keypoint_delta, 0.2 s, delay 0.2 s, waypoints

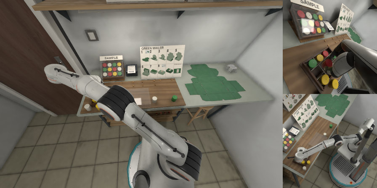R -338 592 468, 0 100 0, 83 0 55, 19, tips 21 39 176, 21 95 178, 9 64 89, -15 61 79, -31 60 72. Camera 697, 0 81 59, 100 0 0

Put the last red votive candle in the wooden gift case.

R502511500513500512487499496t501511498i502491498m500499500r500500500l501500500
